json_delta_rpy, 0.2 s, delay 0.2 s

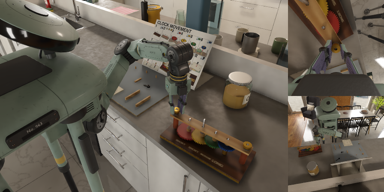R 480 -248 128, 0 0 -100, -84 54 0, 25. Base. Camera -116 -616 719, 59 54 -60, 65 -76 -5

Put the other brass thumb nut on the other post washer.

{"arm": {"position": {"x": -0.6, "y": 0.2, "z": -0.1}, "rotation": {"roll": 0.0, "pitch": 0.0, "yaw": -24.1}, "grip": 0.13}}
